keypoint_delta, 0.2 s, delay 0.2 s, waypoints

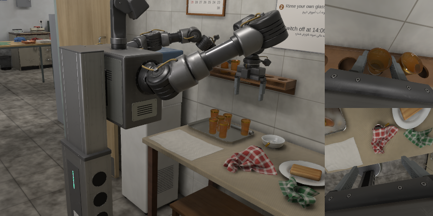R 369 352 1298, 0 100 0, 64 0 -77, 110. L 383 307 1891, 71 53 47, 55 0 -84, 52. Base. Camera 689, 1 31 95, 100 -2 0

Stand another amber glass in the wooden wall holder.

R500500500 L501505499497500505501501497 B500500501
